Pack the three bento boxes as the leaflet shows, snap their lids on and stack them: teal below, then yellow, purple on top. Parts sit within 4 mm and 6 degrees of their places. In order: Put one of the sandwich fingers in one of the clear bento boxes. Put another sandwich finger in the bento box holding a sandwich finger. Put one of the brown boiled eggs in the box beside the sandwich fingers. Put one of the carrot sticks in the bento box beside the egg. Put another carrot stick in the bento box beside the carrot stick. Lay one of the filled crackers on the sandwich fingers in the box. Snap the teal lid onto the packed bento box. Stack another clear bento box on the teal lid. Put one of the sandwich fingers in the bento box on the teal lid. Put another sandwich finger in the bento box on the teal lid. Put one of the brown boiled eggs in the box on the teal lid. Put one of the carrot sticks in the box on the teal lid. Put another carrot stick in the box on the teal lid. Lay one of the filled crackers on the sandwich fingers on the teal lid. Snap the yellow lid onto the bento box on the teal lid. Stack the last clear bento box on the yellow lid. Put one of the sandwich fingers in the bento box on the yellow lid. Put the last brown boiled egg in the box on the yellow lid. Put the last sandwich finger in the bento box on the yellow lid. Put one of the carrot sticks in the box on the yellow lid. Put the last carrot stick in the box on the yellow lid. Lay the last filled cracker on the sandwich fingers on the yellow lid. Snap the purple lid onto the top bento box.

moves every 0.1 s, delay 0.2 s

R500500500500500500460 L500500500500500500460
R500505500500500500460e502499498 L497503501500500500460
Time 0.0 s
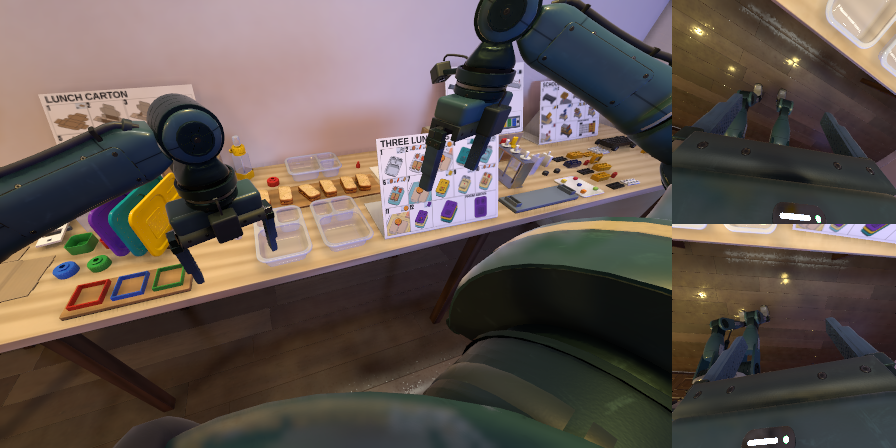C541 R550553349500600500583500556110e609530315 L461577322500600500582500557110e408536271 E466541

R499512500500500500460e504498495 L493507503500499500460
R499517500500500500464e506491490 L491510504500499500463
R499519500e506488489 L490512505500499500500
R493530500500499500500e503495495 L482520508500498500500
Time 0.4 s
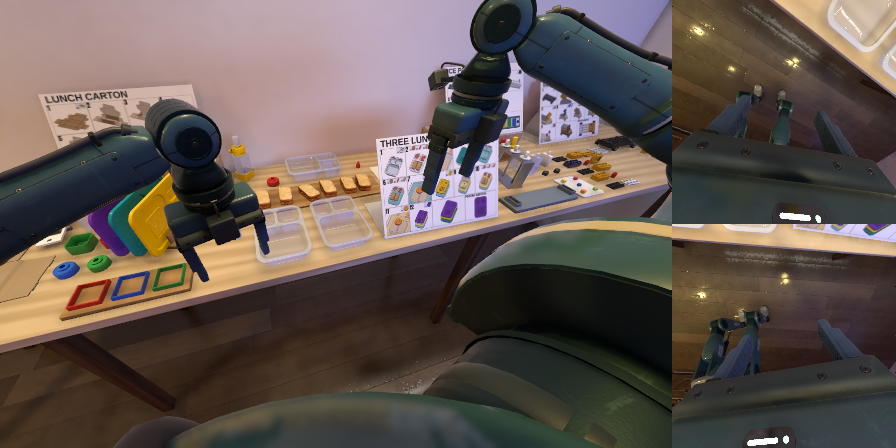C541 R550558349500600500583500556080e610528313 L459579323500600500582500557082e407538270 E466541

R483547502500497500500 L472531513500496500500
R470549505500494500500 L466538515500496500500
R458538508500491500500e471558539 L465538514500496500500
R449527509500490501500e455563542 L465537514500496500500
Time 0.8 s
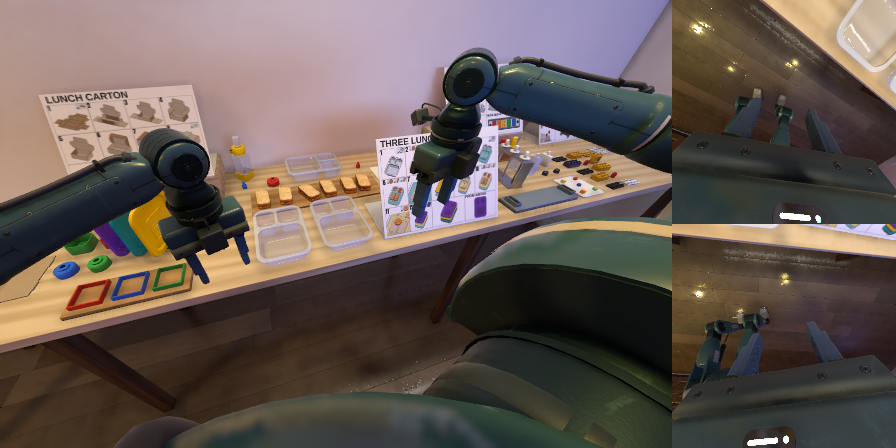C541 R542575350501600499580500560062e608534317 L448592328500600500579500561063e404544267 E466541

R440519509501488500500e445551541 L464538515500496500500
R437515509500487500500e444526536 L469533514501496500500
R436512511500487500500e446505532 L477525509
R437512512501487500500e449494527 L487515505
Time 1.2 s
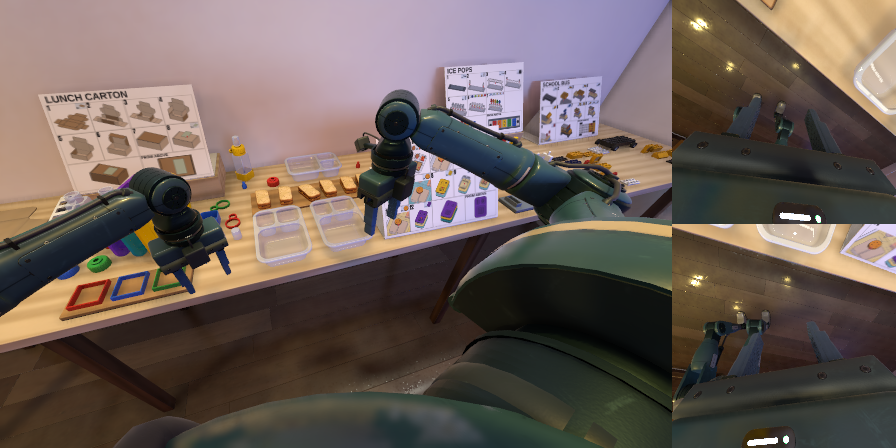C541 R518585354501600499568500573062e586555334 L433608334501600500575500566063e403551265 E466541

R437512513501487501500e447494522 L494506502500499501500
R437513512500487501500e446494517 L498502500
R440514511500488501500e447497511
R449512509500489501500e453499506 L500500500
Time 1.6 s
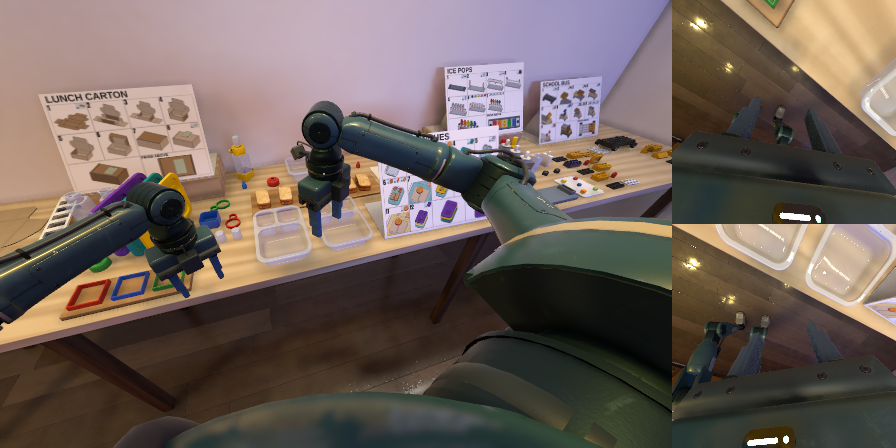C541 R489591359501600500552500585062e561552345 L429612335500600500575500567063e403552265 E466541

R462508507500492501500
R476503505500495501500
R489502502
R497501501
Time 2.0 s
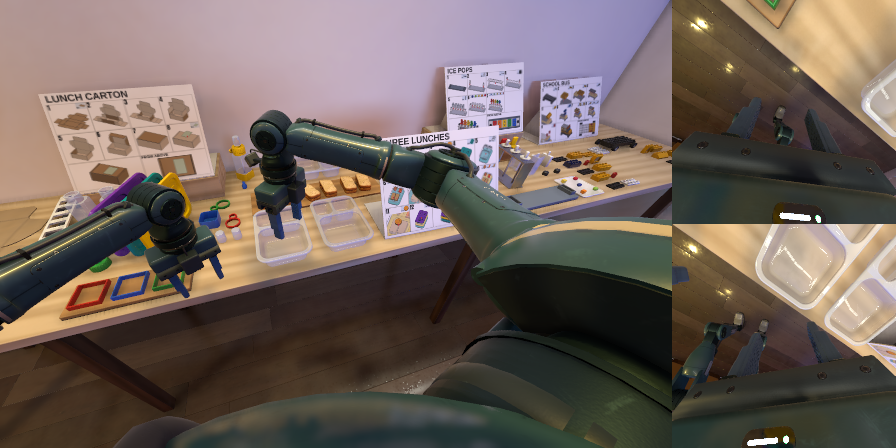C541 R472594362501600500541500591062e544552346 L429612335500600500574500567063e404552265 E466541

hold
R500500500
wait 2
R500498500 L500498500
R500492500e500492500 L500491500e499491499
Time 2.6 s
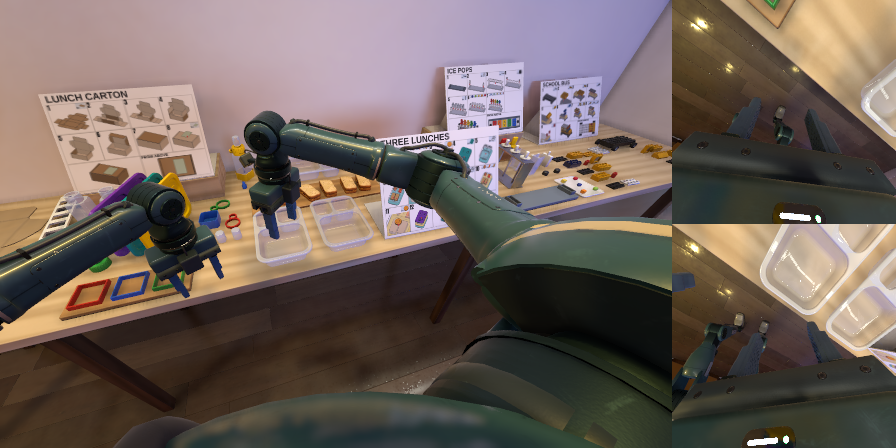C541 R471594363500600500541500591062e543552346 L429612335500600500574500567063e404552265 E466541

R500485500e500485500 L500485500e499484499
R500484500e501483500 L500484500e500483499
R500490500e501489500 L500490500e500489499
hold
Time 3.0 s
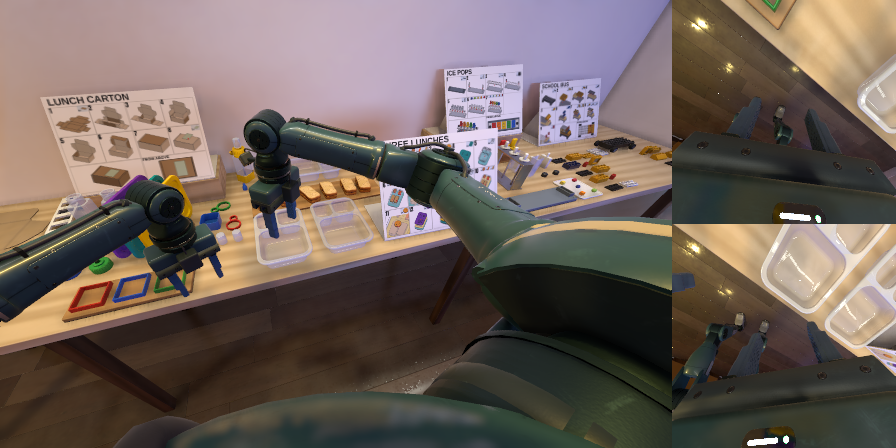C541 R471594363500600500541500591062e543551346 L429611335500600500574500567063e403551265 E466541

hold
hold
hold
R500499500
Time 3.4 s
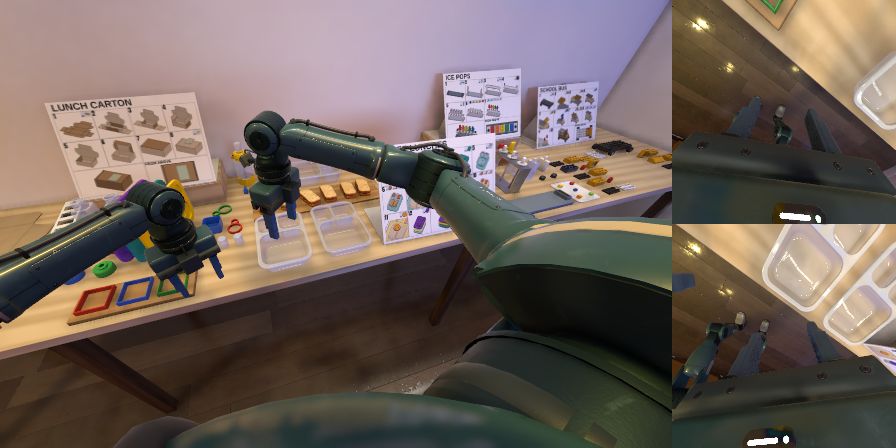C541 R471594363500600500541500591062e543552346 L429611335500600500574500567063e403552265 E466541

B502500498
B509499493
B520498485
B531497476
B541495468
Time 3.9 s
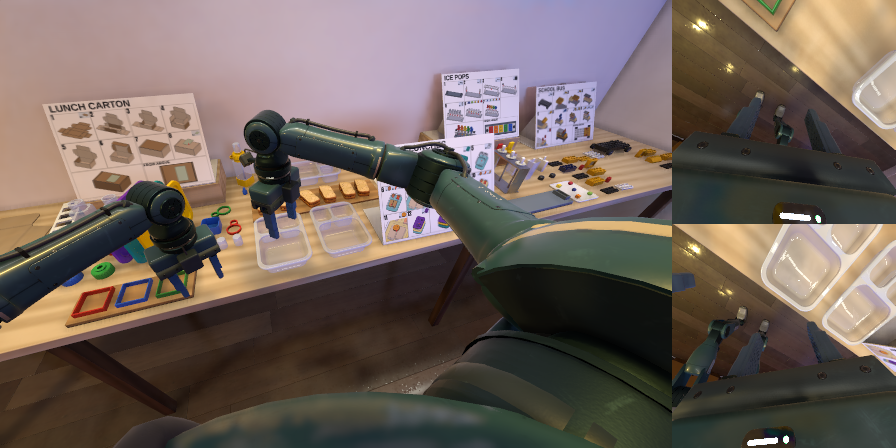C541 R471593363500600500541500591062e543552348 L429611336500600500574500567063e403552268 E466541

B548494462
B554493457
B560492453
B564491450
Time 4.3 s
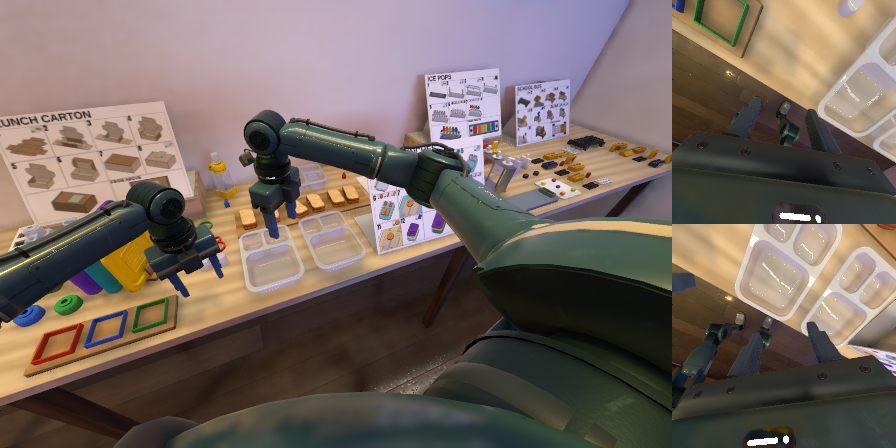C541 R471594363500600500541500591062e544552348 L429611335500600500574500567063e403552270 E466541

B565491449
B564491449
B562491451
B557492455
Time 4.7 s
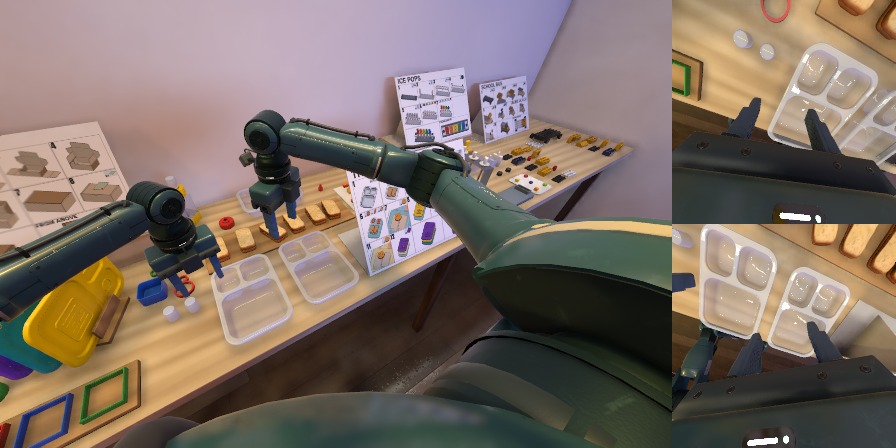C541 R471594363500600500541500591062e544552349 L429611335500600500574500567063e403552271 E466541

B551493460
B544494465
B536496471
B526497479
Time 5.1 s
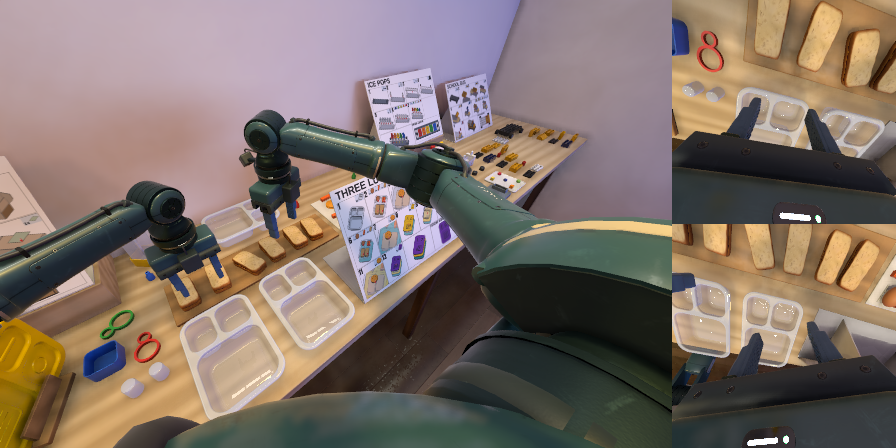C541 R471594363500600499541500591062e544552347 L429612335500600500574500567063e403552268 E466541

B515498488
hold
hold
hold
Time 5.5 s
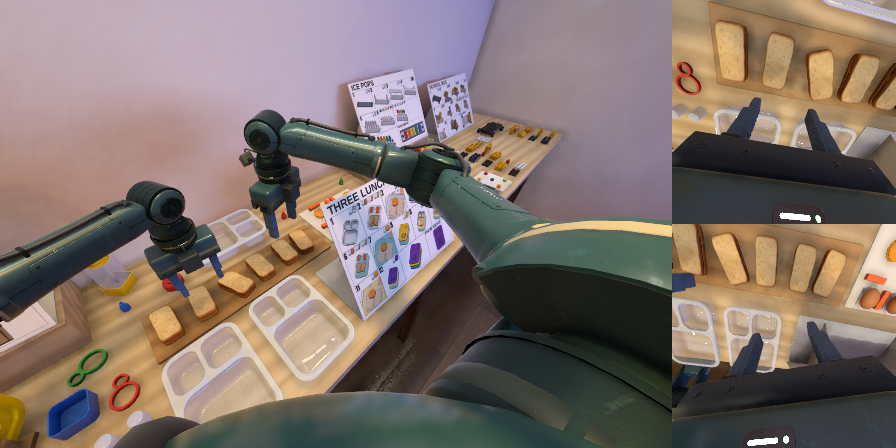C541 R471594363500600499541500591062e543552346 L429612335500600499574500567063e404552265 E466541

hold
hold
hold
hold
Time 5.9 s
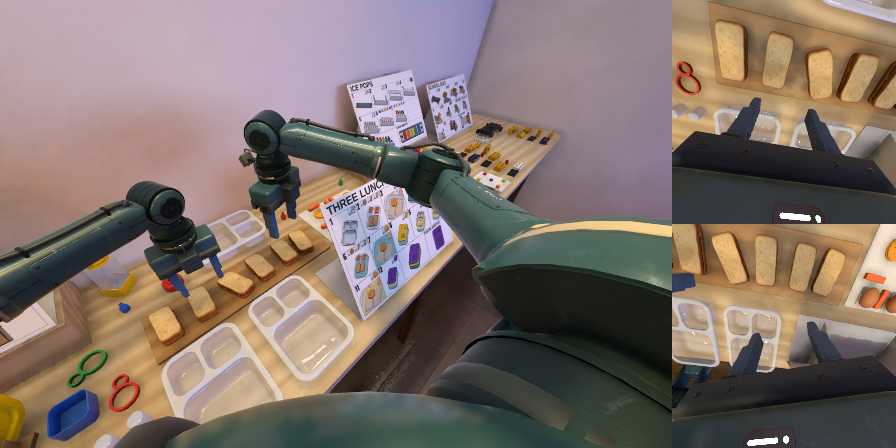C541 R471594363500600500541500591062e543552346 L429611335500600500574500567063e403552265 E466541

L487511505
L475521509
L475526508
L481524506
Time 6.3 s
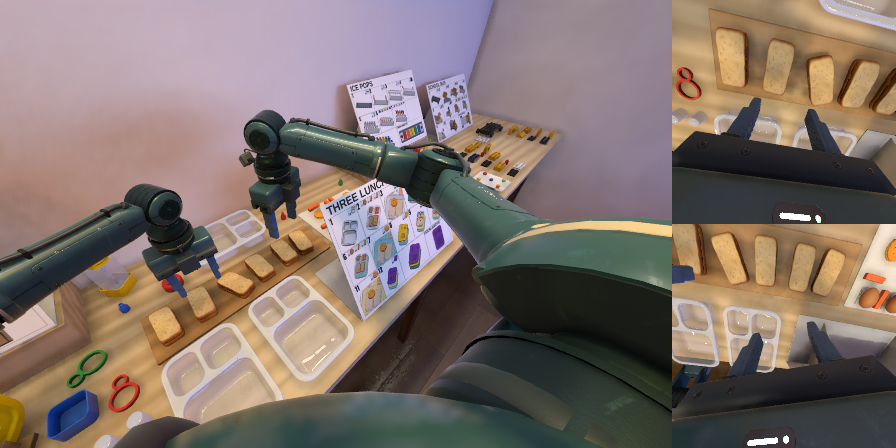C541 R471594363500600500541500591062e543552346 L424616337500600500574500567063e404554266 E466541

L489516504501499500500
L495506502
hold
hold
